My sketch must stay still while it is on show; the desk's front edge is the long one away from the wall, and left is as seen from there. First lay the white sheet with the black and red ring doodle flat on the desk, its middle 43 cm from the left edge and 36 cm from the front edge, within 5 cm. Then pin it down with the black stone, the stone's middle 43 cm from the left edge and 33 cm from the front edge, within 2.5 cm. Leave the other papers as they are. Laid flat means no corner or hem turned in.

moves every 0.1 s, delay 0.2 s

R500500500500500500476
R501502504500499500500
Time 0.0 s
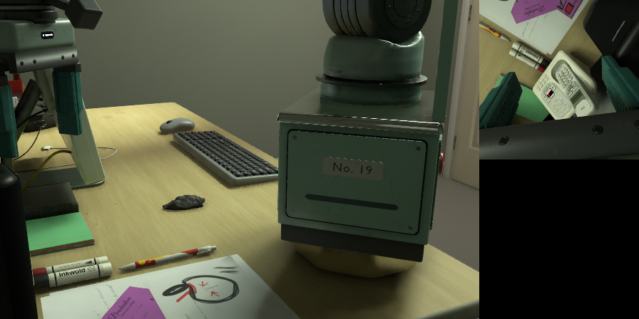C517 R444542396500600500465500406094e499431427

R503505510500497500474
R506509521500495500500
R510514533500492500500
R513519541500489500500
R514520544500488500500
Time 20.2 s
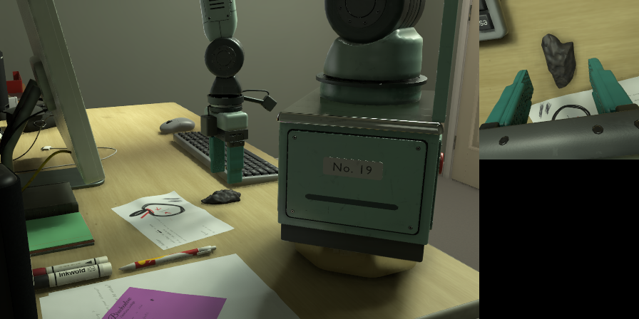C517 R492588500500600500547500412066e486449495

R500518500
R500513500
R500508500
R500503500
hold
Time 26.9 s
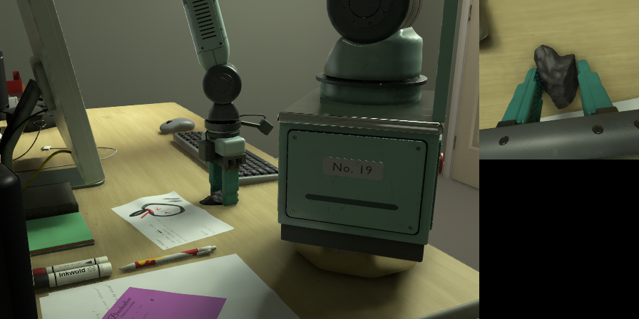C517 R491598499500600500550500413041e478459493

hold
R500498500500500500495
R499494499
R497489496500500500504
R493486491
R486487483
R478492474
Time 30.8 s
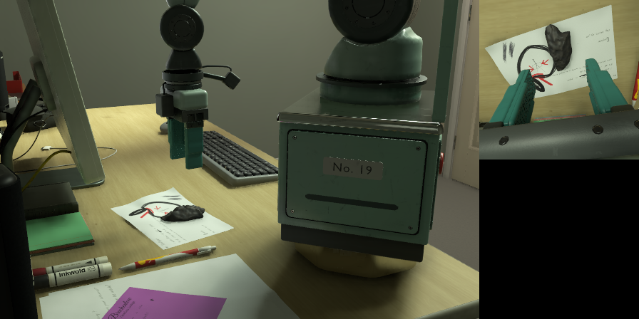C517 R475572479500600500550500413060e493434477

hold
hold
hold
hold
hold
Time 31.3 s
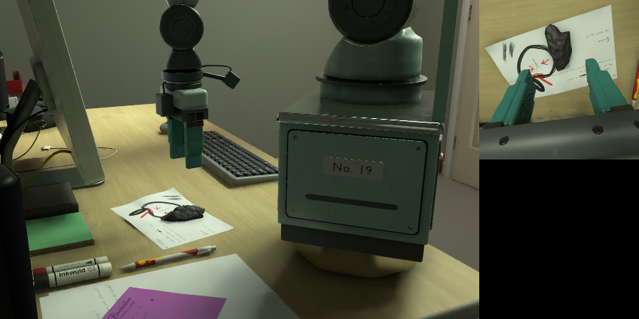C517 R475572479500600500550500413060e493434478

hold
hold
hold
hold
hold
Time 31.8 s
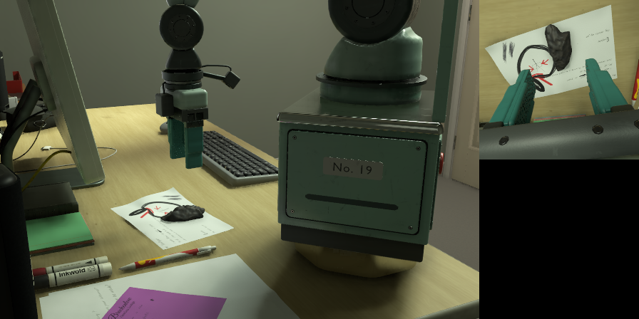C517 R475572479500600500550500413060e493434478

done
